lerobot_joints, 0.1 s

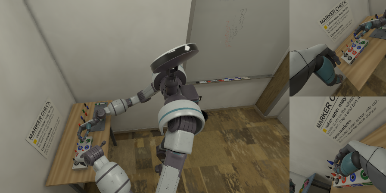R joints 28 30 -32 87 104 -29 20, 709 -37 952, -1 99 -12, 99 0 -11, 10, tips 21 48 153, 34 78 154, 10 79 154. L joints 36 53 -31 124 47 -77 28, 581 227 1044, 0 0 -100, -94 34 0, 40, tips 21 -28 153, 34 -88 154, 9 -88 154. Torso joints 567. Base. Camera 189 689 2056, -1 -72 -69, -100 6 -5
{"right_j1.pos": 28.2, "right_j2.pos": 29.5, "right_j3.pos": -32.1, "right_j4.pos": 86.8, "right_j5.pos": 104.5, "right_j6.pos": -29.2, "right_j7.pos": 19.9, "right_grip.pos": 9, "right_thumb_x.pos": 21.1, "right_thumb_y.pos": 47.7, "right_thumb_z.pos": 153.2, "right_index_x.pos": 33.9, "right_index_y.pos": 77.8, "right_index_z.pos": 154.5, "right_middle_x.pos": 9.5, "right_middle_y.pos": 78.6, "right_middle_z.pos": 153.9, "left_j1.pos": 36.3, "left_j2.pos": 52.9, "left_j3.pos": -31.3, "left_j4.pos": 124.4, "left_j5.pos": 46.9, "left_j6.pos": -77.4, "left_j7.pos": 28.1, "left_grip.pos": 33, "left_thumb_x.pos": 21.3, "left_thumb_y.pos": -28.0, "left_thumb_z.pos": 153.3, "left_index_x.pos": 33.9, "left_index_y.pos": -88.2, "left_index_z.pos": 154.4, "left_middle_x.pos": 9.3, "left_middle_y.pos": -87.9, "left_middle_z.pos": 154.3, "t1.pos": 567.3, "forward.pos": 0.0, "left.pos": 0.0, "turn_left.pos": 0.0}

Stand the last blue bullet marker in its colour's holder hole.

{"right_j1.pos": 23.5, "right_j2.pos": 20.9, "right_j3.pos": -24.1, "right_j4.pos": 82.1, "right_j5.pos": 112.1, "right_j6.pos": -32.0, "right_j7.pos": 2.8, "right_grip.pos": 0, "right_thumb_x.pos": 22.0, "right_thumb_y.pos": 54.9, "right_thumb_z.pos": 151.1, "right_index_x.pos": 32.7, "right_index_y.pos": 73.7, "right_index_z.pos": 153.3, "right_middle_x.pos": 9.1, "right_middle_y.pos": 75.3, "right_middle_z.pos": 152.6, "left_j1.pos": 36.3, "left_j2.pos": 52.8, "left_j3.pos": -31.4, "left_j4.pos": 124.4, "left_j5.pos": 46.9, "left_j6.pos": -77.5, "left_j7.pos": 28.1, "left_grip.pos": 34, "left_thumb_x.pos": 21.5, "left_thumb_y.pos": -28.0, "left_thumb_z.pos": 153.3, "left_index_x.pos": 33.8, "left_index_y.pos": -87.6, "left_index_z.pos": 154.7, "left_middle_x.pos": 9.3, "left_middle_y.pos": -87.4, "left_middle_z.pos": 154.2, "t1.pos": 567.5, "forward.pos": -0.2, "left.pos": 0.1, "turn_left.pos": 0.0}
